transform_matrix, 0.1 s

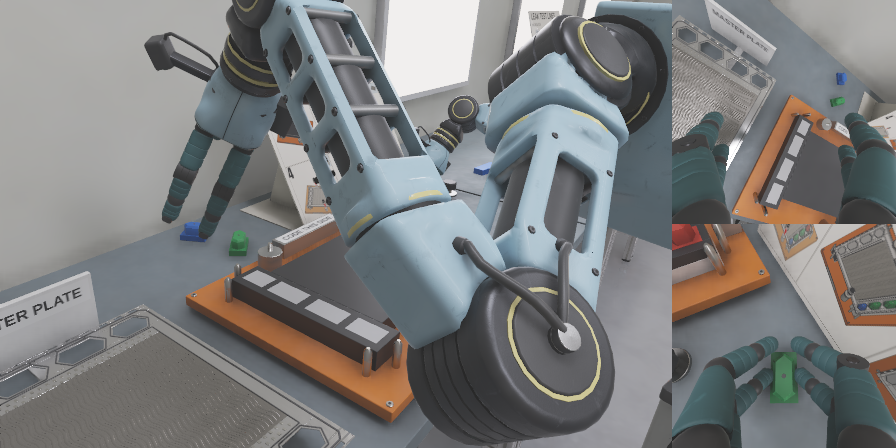R 568 -97 40, 12 63 -77, 98 -19 0, 11, tips 19 -13 131, 19 14 130, -19 18 132, -19 -18 131. L 300 469 266, 55 6 -83, 62 -69 36, 112, tips 19 66 131, 19 -66 131, -19 -66 131, -19 66 131. Base. Camera -183 688 449, 71 -57 -41, -61 -79 4
right matrix: 0.148 0.981 0.124 0.568 0.752 -0.193 0.631 -0.097 0.643 -0.001 -0.766 0.040; gripper: 0.011; thumb: 0.019 -0.013 0.131; index: 0.019 0.014 0.130; middle: -0.019 0.018 0.132; ring: -0.019 -0.018 0.131
left matrix: 0.556 0.625 0.549 0.300 0.720 -0.692 0.058 0.469 0.416 0.362 -0.834 0.266; gripper: 0.112; thumb: 0.019 0.066 0.131; index: 0.019 -0.066 0.131; middle: -0.019 -0.066 0.131; ring: -0.019 0.066 0.131
base: 0.000 0.000 0.000

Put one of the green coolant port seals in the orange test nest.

right matrix: 0.162 0.978 0.134 0.568 0.749 -0.210 0.628 -0.097 0.642 -0.001 -0.767 0.051; gripper: 0.000; thumb: 0.019 -0.006 0.128; index: 0.019 0.004 0.126; middle: -0.019 0.002 0.126; ring: -0.019 -0.004 0.126
left matrix: 0.556 0.625 0.549 0.300 0.720 -0.691 0.058 0.469 0.416 0.363 -0.834 0.266
